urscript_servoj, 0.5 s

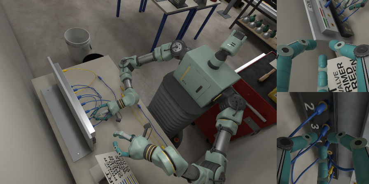R joints 45 33 -68 111 16 -97 144, 619 -178 92, 92 -14 -37, 20 -62 76, 22, tips 0 -20 147, 15 9 146, -16 9 146. L joints 76 32 -49 88 114 -80 61, 630 54 331, 34 -76 -55, -88 -6 -47, 26, tips 0 21 146, 19 -10 146, -18 -11 147. Torso joints 362. Base. Camera 786 192 1018, -44 -35 -83, -81 55 20
servoj([0.7783, 0.5802, -1.1940, 1.9452, 0.2729, -1.6950, 2.5128]) # right
rq_move(216) # right
set_thumb([0.000, -0.020, 0.147]) # right
set_index([0.015, 0.009, 0.146]) # right
set_middle([-0.016, 0.009, 0.146]) # right
servoj([1.3199, 0.5575, -0.8585, 1.5348, 1.9824, -1.3876, 1.0684]) # left
rq_move(208) # left
set_thumb([0.000, 0.021, 0.146]) # left
set_index([0.019, -0.010, 0.146]) # left
set_middle([-0.018, -0.011, 0.147]) # left
set_torso([0.362])
set_base([0.000, 0.000, 0.0000])

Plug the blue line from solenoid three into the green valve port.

servoj([0.7821, 0.5419, -1.0752, 2.3180, 0.6208, -2.1238, 2.4008]) # right
rq_move(207) # right
set_thumb([0.000, -0.021, 0.147]) # right
set_index([0.018, 0.010, 0.146]) # right
set_middle([-0.018, 0.010, 0.147]) # right
servoj([1.3204, 0.5561, -0.8587, 1.5319, 1.9826, -1.3881, 1.0672]) # left
rq_move(206) # left
set_index([0.019, -0.011, 0.146]) # left
set_middle([-0.019, -0.011, 0.146]) # left
